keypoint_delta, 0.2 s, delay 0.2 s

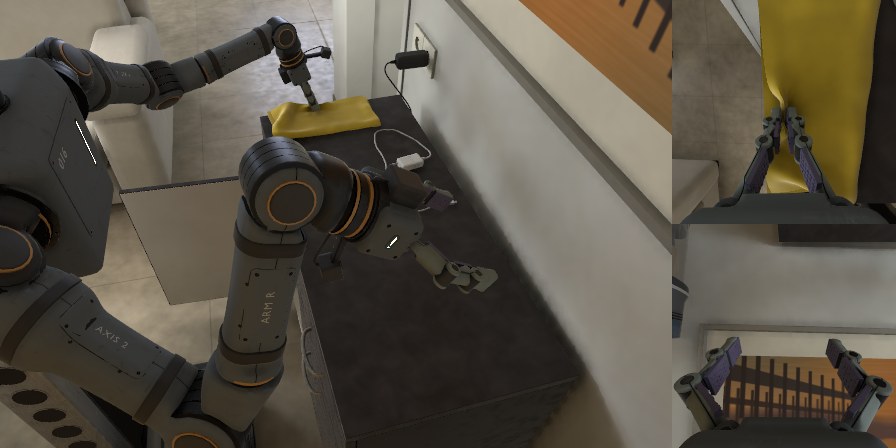R 138 406 358, 83 53 18, -22 1 98, 106. L -75 772 1194, 31 95 10, 25 2 -97, 6. Camera 1671, -1 73 69, 100 1 0

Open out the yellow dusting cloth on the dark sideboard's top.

R500500500 L505479488497501498496499507
